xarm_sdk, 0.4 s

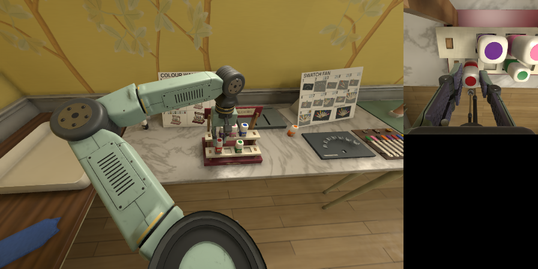R 619 -33 132, -1 2 -100, 15 -99 -2, 28. Base. Camera 236 7 547, 70 6 -71, 9 -100 0
arm.set_servo_cartesian([618.8, -33.4, 132.3, -179.0, 0.5, 8.7])
arm.set_gripper_position(200)
base.move(0.0, 0.0, 0.0)

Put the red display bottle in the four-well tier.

arm.set_servo_cartesian([621.2, -32.9, 129.7, -179.5, 0.5, 8.7])
arm.set_gripper_position(4)
base.move(0.0, -0.1, 0.0)
